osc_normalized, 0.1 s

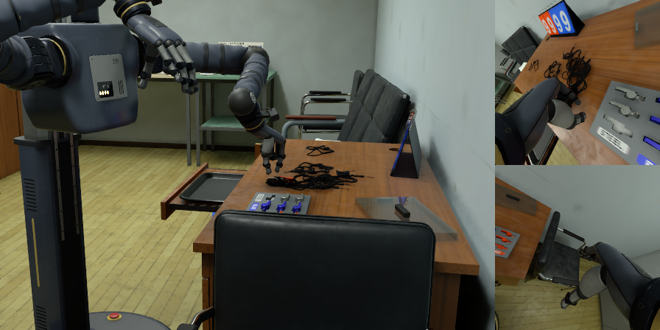R 471 -236 1116, 0 0 -100, 100 0 0, 96, tips 15 -12 123, 21 106 124, 4 106 125, -13 107 122, -28 104 102. L 473 257 838, 2 -1 -100, -33 -94 1, 7, tips 15 -31 124, 15 -63 126, 6 -43 74, -10 -40 66, -21 -39 59. Base. Camera 1122 -1148 1234, -45 86 -24, 89 46 1

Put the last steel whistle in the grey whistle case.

[0.000, 0.000, 0.000, 0.000, 0.000, 0.000, -1.00, 0.000, 0.000, 0.000, 0.000, 0.000, 0.000, 0.000, 0.000, 0.000, 0.000, 0.000, 0.000, 0.000, 0.000, 0.000, -0.081, 0.127, 0.004, 0.001, 0.009, 0.164, 0.84, 0.000, 0.000, 0.000, 0.000, 0.000, 0.000, 0.000, 0.000, 0.000, 0.000, 0.000, 0.000, 0.000, 0.000, 0.000, 0.000, 0.000, 0.000]
